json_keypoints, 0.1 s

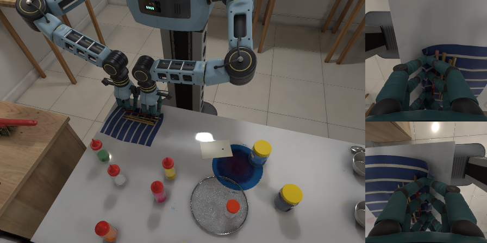R 347 -102 17, 0 0 -100, -100 5 0, 0, tips 19 -4 132, 19 7 133, -19 5 132, -19 -6 133. L 348 5 16, 0 0 -100, 100 0 0, 0, tips 19 6 132, 19 -5 132, -19 -8 132, -19 8 132. Base. Camera 867 312 735, -56 -20 -80, -29 96 -4
{"right": {"points": [346.8, -101.8, 136.6, 356.8, -102.0, 16.6, 336.8, -101.0, 16.6], "thumb": [18.8, -4.2, 131.9], "index": [18.6, 6.7, 132.8], "middle": [-18.6, 5.3, 132.3], "ring": [-18.6, -5.8, 132.5]}, "left": {"points": [348.8, 4.9, 136.3, 358.4, 4.6, 16.2, 338.4, 4.6, 16.3], "thumb": [18.6, 6.1, 131.8], "index": [18.6, -4.6, 132.4], "middle": [-18.6, -7.6, 132.2], "ring": [-18.6, 8.0, 132.0]}, "base": [0.0, 0.0, 0.000]}

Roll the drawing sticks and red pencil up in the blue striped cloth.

{"right": {"points": [347.4, -102.8, 135.0, 357.5, -103.0, 15.0, 337.1, -102.0, 15.0], "thumb": [18.8, 7.0, 126.5], "index": [18.6, -10.8, 124.2], "middle": [-18.6, -11.1, 123.8], "ring": [-18.6, 11.1, 124.1]}, "left": {"points": [349.5, 5.1, 135.4, 359.3, 5.1, 15.4, 338.8, 5.1, 15.4], "thumb": [18.6, -4.7, 126.8], "index": [18.6, 10.8, 124.5], "middle": [-18.6, 9.3, 124.2], "ring": [-18.6, -6.6, 125.2]}, "base": [-0.1, -0.2, 0.000]}
